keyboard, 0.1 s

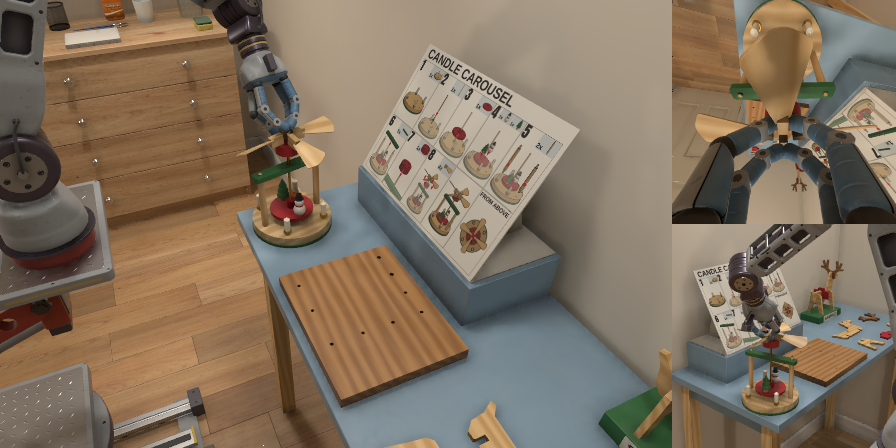R -109 484 941, 35 82 -46, 79 1 61, 7, tips 18 -12 147, 18 11 147, -18 5 146, -18 -6 146. Base. Camera 727, 0 62 79, 100 0 0

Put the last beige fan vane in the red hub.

-
